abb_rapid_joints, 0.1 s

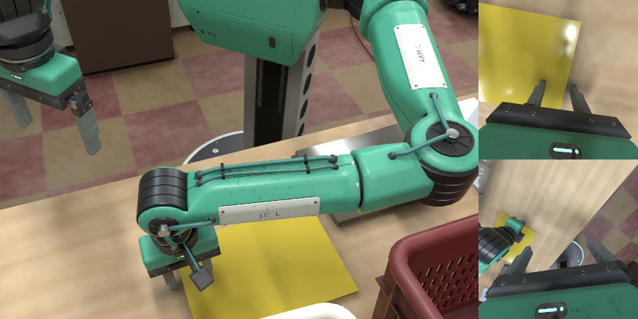R joints 93 18 -68 83 -90 113 -114, 620 -51 271, 0 0 -100, 0 -100 0, 110. L joints 81 30 -90 89 83 -91 104, 619 136 16, -6 7 -100, 70 -71 -9, 49. Torso joints 508. Camera 922 370 697, -62 -30 -73, -44 90 0
T_ROB_R: MoveAbsJ [93.1,17.6,-68.0,82.6,-90.1,113.1,-114.5], vmax, fine, tool0;
T_ROB_R: g_MoveTo 110.0;
T_ROB_L: MoveAbsJ [81.3,29.7,-89.6,89.2,83.2,-90.8,104.2], vmax, fine, tool0;
T_ROB_L: g_MoveTo 49.1;
Set_torso [508.1];

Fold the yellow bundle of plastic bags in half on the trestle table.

T_ROB_L: MoveAbsJ [81.0,30.3,-89.5,89.8,83.1,-90.3,104.3], vmax, fine, tool0;
T_ROB_L: g_MoveTo 41.1;
